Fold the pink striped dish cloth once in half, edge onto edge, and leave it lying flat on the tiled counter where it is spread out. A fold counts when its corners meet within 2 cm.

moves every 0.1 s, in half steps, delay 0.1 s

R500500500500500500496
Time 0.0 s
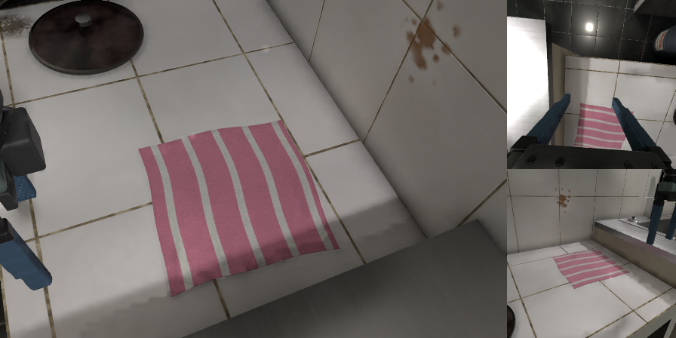C556 R459596291498600498461501592080e388557290

R505504502
R516512506501502497493
R529518510502502495500
R536520511504500494496
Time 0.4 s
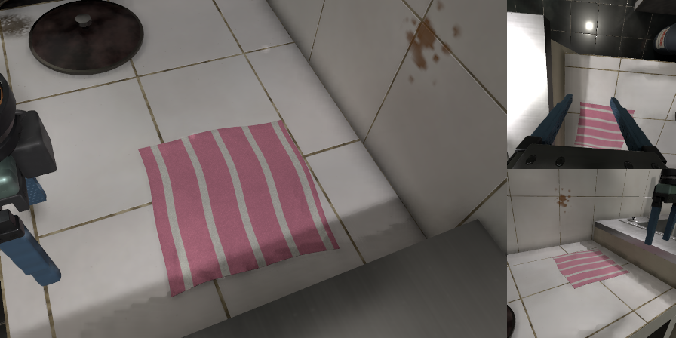C556 R461598292499600499462501592073e388557290

R541522511503502492500
R544524512503502492497
R547528515503502492500
R552530515502502490496
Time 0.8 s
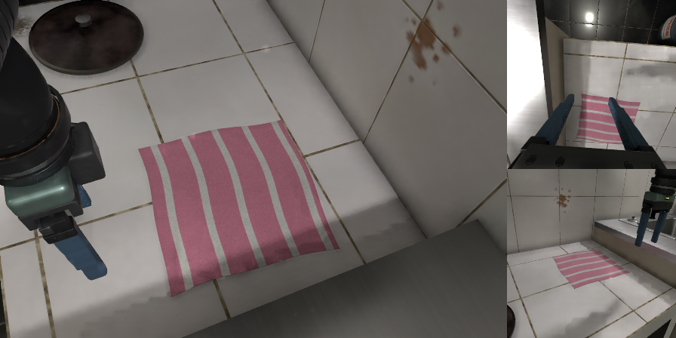C556 R471603294504600501463501593066e392555290

R554528516504502489500
R554528516505502491497
R554530516504504489500
R553530519504504489496
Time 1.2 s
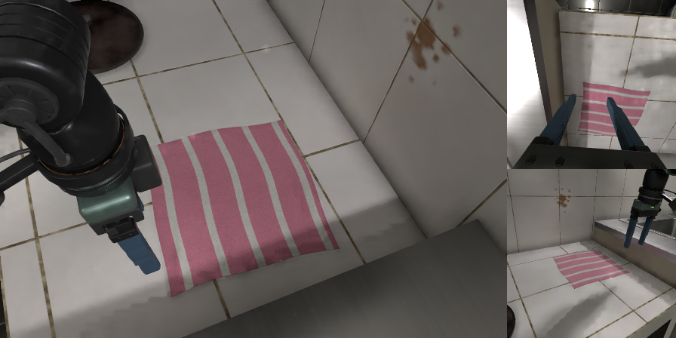C556 R481609297510599503464501593059e399553290

R553530519504502489500
R554530516504502489497
R552528515503502492500
R547526515503502492496
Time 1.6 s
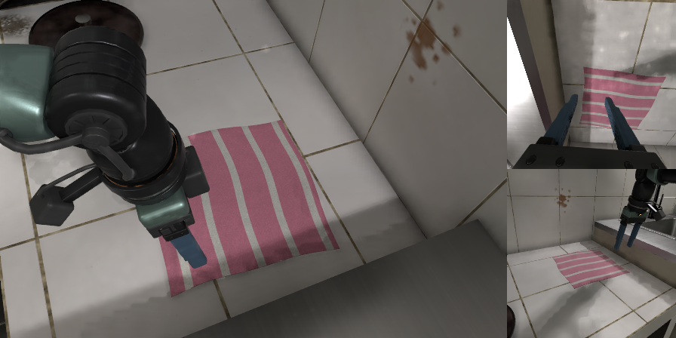C556 R494617302518598506467501594052e406549291

R545524514503502492500
R540524514503502492497
R535520512503502492500
R530518512501502493500
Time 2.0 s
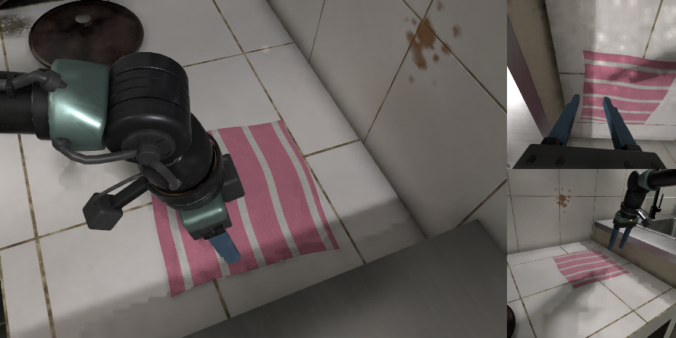C556 R504622305523597507468501595045e415543293

R521512507
R508504503501500497500
hold
hold
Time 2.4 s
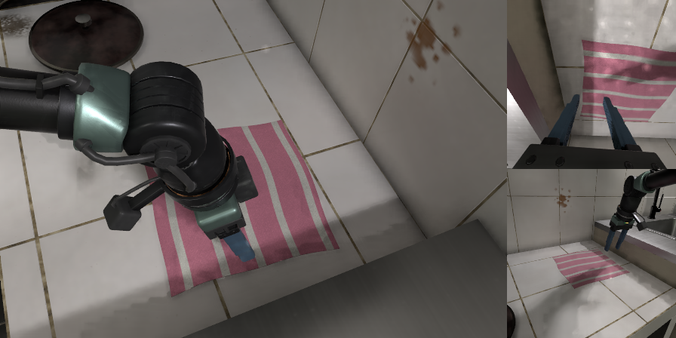C556 R507624306526596508469501595045e419539294

hold
hold
hold
R500500500e501508497
Re498514496
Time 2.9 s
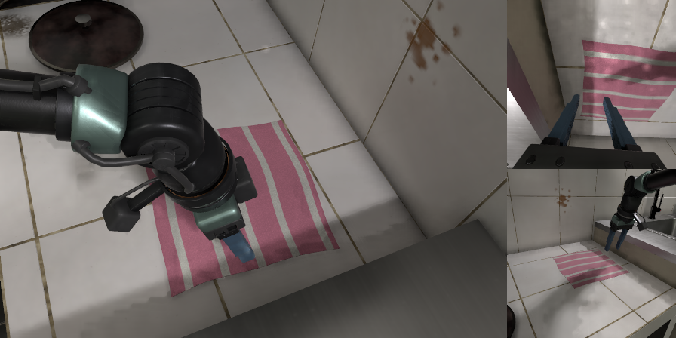C556 R507624306526596508469501595045e419539294

Re496520497
R500498500e495524498
Re494528496
Re494528496
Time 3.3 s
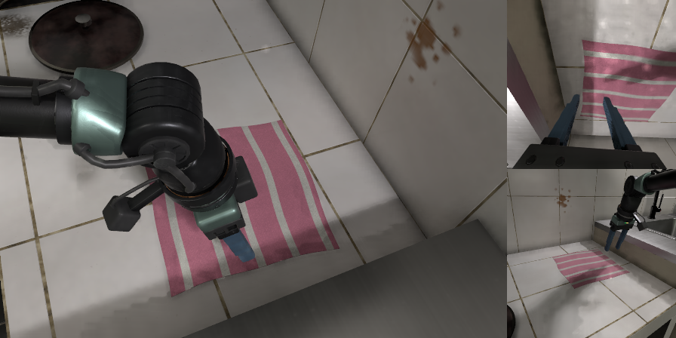C556 R507624306526596508469501595045e418543293

Re495530498
Re495534498
R500500500e496538495
Re496538497
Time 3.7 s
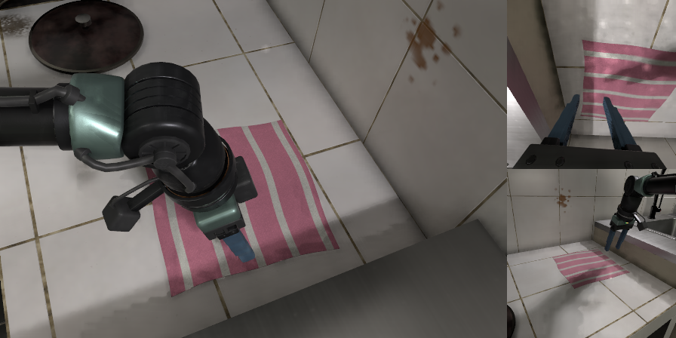C556 R507624306526596508469501595045e416550293

Re497538499
Re499538498
Re501538497
Re501538497
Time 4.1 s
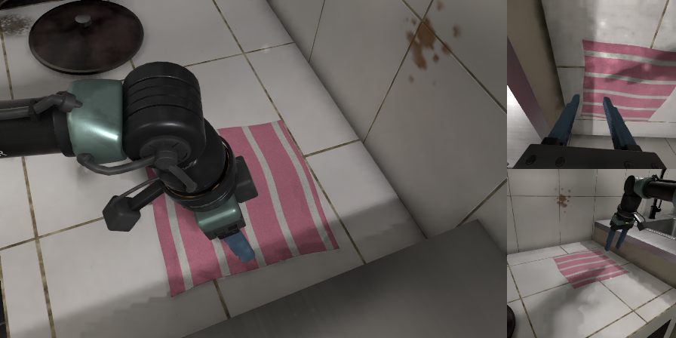C556 R507624306526596508469501595045e415559292

Re501538497
Re504538498
Re504536498
Re506534499
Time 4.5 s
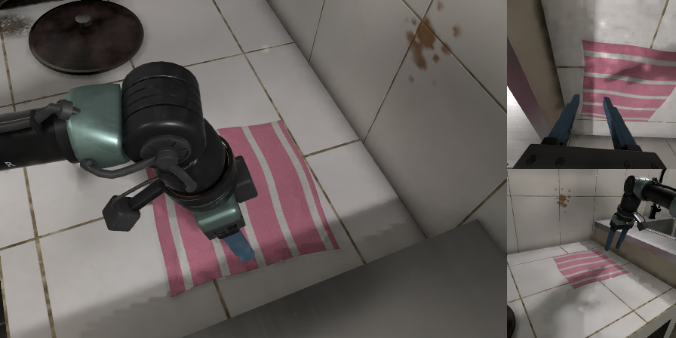C556 R507624306526596508469501595045e415567292

Re506534499
Re506534499
Re508532498
Re508532498
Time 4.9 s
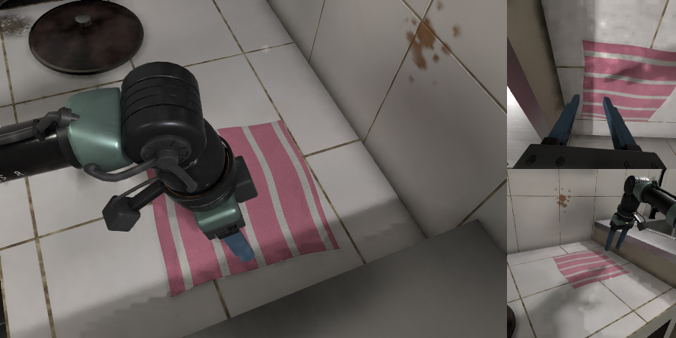C556 R507624306526596508469501595045e416575291

Re509532500
Re509532500
Re511530499
Re511530499
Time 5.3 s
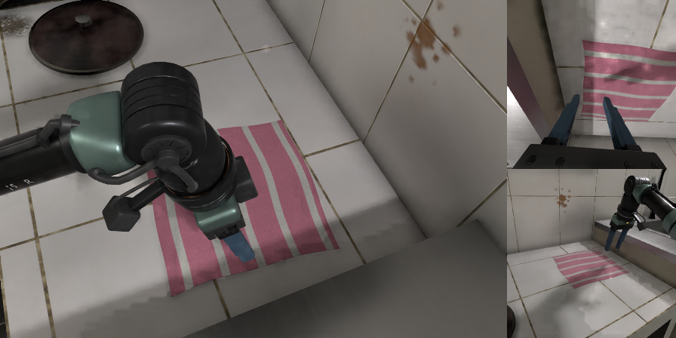C556 R507624306526596508469501595045e417582291

Re511530499
Re511530499
Re513528500
Re513528500
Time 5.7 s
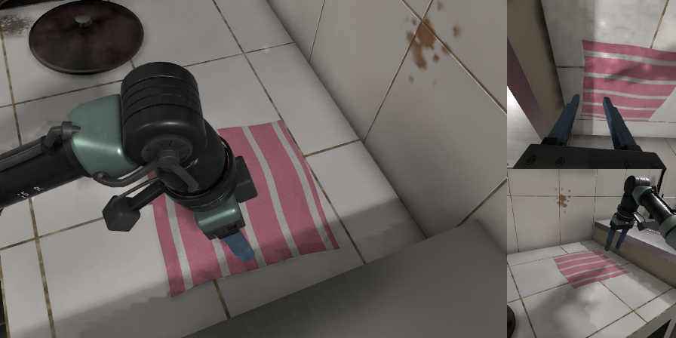C556 R507624306526596508469501595045e420589291

Re513528500
Re513526500
Re513524500
R500502500e511520499
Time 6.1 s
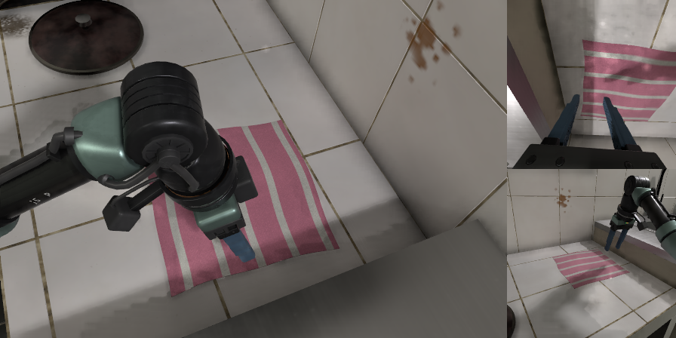C556 R507624306526596508469501595045e422595291

Re511516499
Re509514500
Re507512501
Re507510501
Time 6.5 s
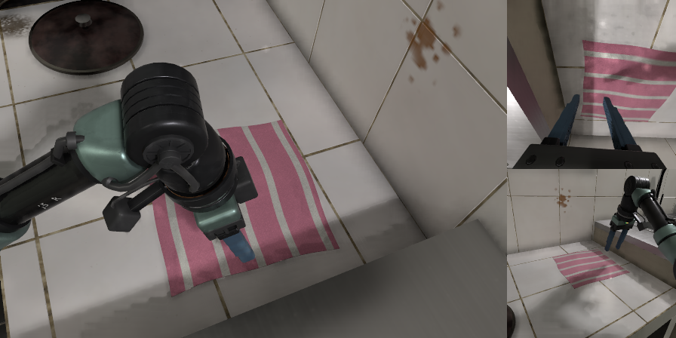C556 R507624306526596508469501595045e424599291

hold
R500502500e504506500
Re504506500
hold
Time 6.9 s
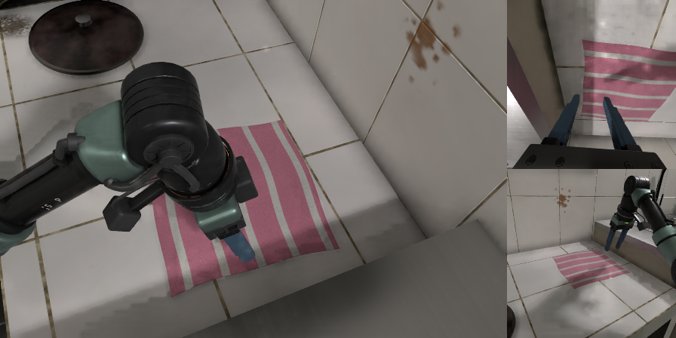C556 R507624306526596508469501595045e425601291

hold
hold
hold
R503508501
R506514504
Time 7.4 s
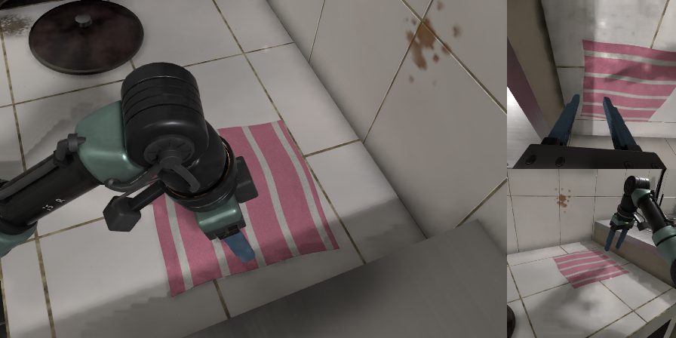C556 R507624306526596508469501595045e426602291

R506518504
R506522504
R509524505
R511526504
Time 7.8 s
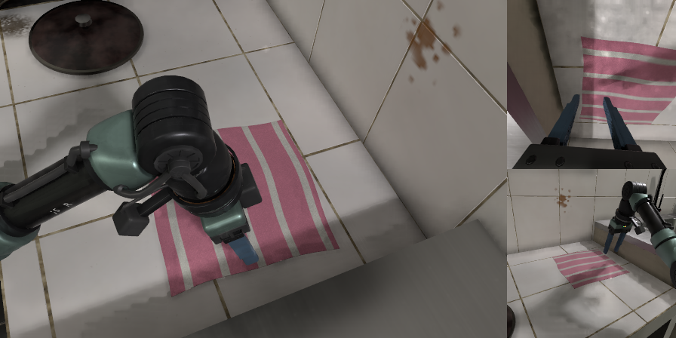C556 R509628307526596508469501595045e425602291

R509526505
R509526505
R509524505
R508522503
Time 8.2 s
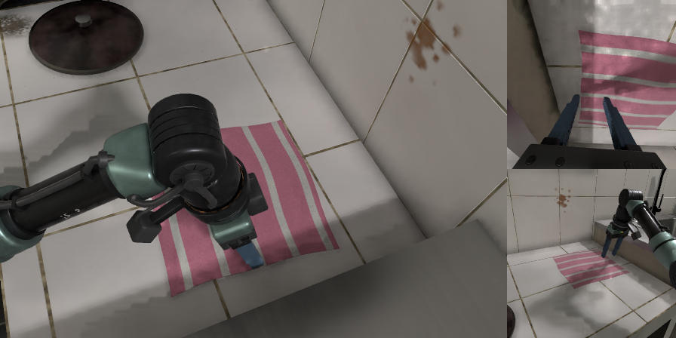C556 R511634308526596508469501595045e425602292

R508520503
R506516504
R504512503
R500512500
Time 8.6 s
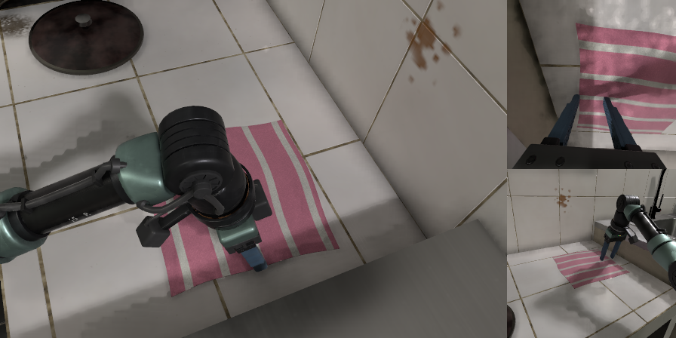C556 R513638309526596508469501595045e425602292

R500510500
R500506500
R500504500
hold
hold
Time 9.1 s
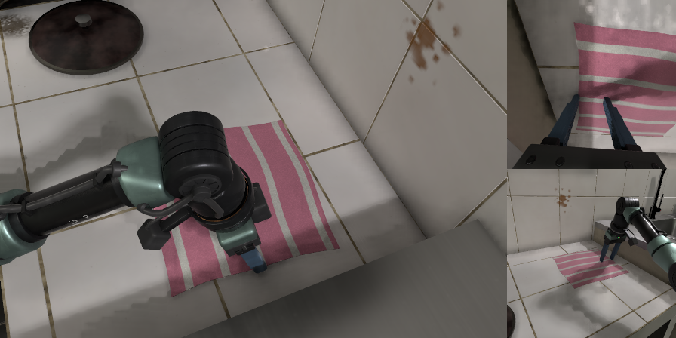C556 R513639309526596508469501595045e425603292

R500506500501500502493
hold
hold
hold
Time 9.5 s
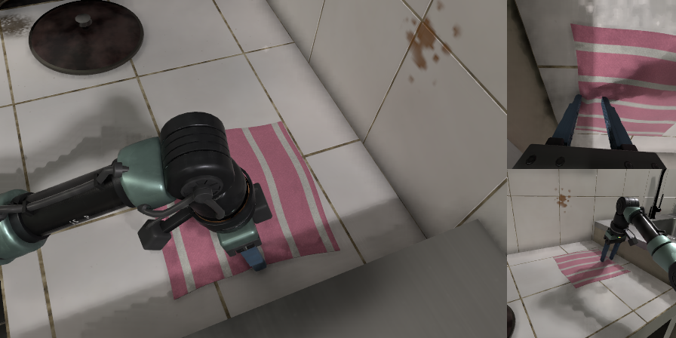C556 R513639308526596508469501595038e425603292

R498506501500500500497
hold
hold
hold
R500506500501500502494
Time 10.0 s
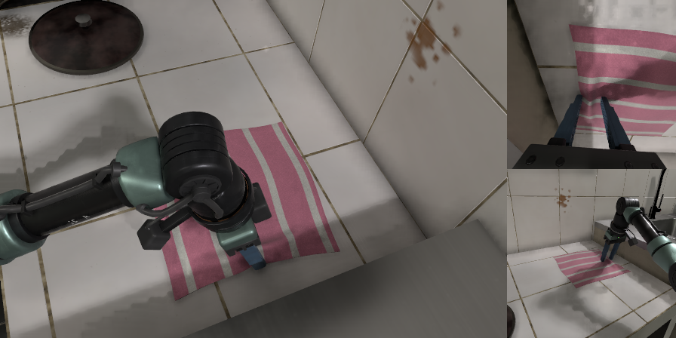C556 R513639309527596508469501595035e424603292

hold
hold
hold
R498506501500500500496
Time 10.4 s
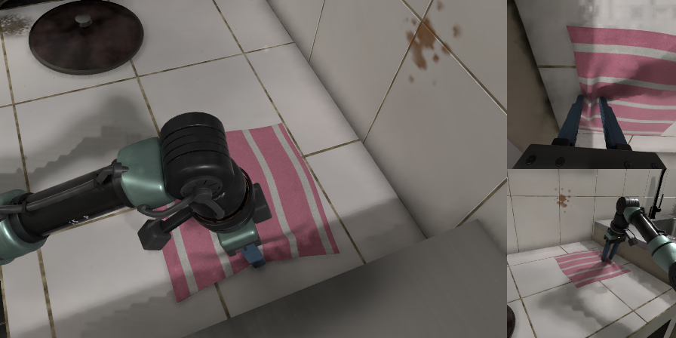C556 R513639308526596508469501595029e425603292

hold
hold
hold
R497506499499500503495
hold
